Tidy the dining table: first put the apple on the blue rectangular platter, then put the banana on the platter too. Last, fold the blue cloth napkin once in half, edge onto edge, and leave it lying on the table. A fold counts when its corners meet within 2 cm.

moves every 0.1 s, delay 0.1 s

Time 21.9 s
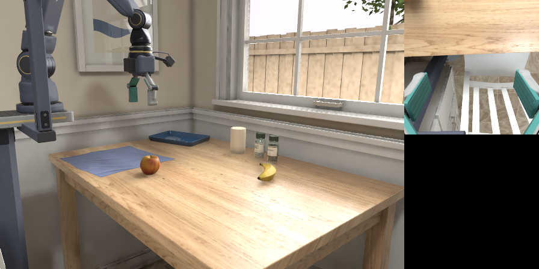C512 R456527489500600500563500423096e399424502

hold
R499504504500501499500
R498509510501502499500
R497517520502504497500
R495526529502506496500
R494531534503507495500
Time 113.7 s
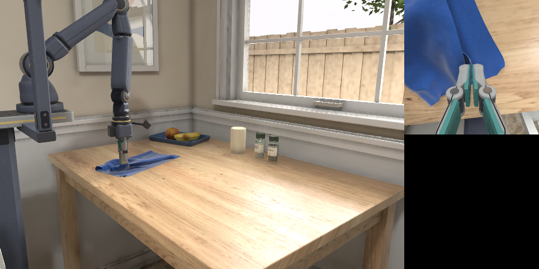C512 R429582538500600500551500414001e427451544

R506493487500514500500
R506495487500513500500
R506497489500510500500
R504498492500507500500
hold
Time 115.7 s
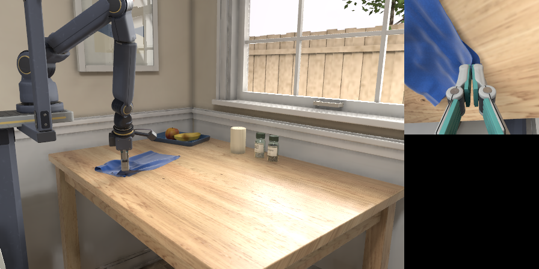C512 R433585526492593535520536409001e441460487

R499506499508501502500e503512490
R499506500507501502500e504509498
R499504499505500501500e504506502
R499502499e502503502
Re501501501
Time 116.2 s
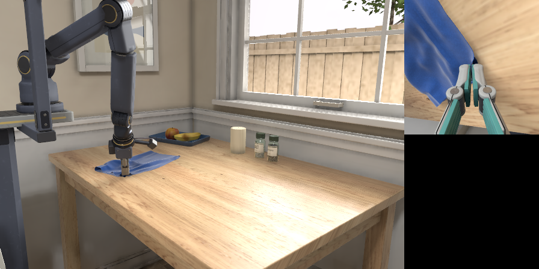C512 R433589526490587548517549415001e442467480

R500500500500500501500
hold
hold
R500501501498500499500
R500501502494500498500e500498503
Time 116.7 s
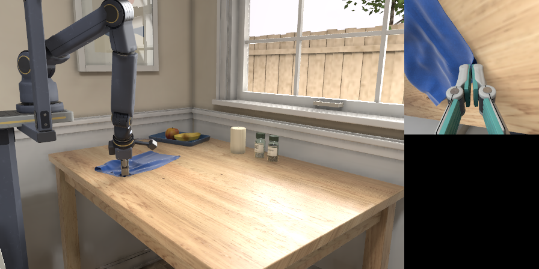C512 R433589525489587549517550415001e442467481

R499500503491500498500e504491526
R498500503488500498500e507485553
R498501503485500497500
R500501503484500496500
R501500503483500496500
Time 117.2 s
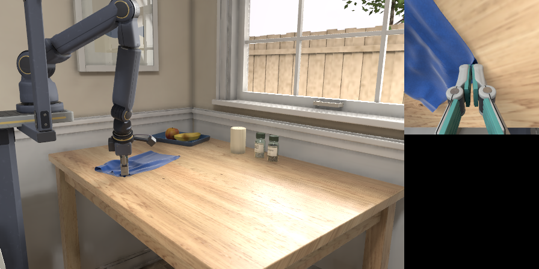C512 R432589527493595532519532407001e444462501

R501500504483500496500
R500500503485500497500
R500500502488501497500
R500501502492501498500
R500503502495500499500
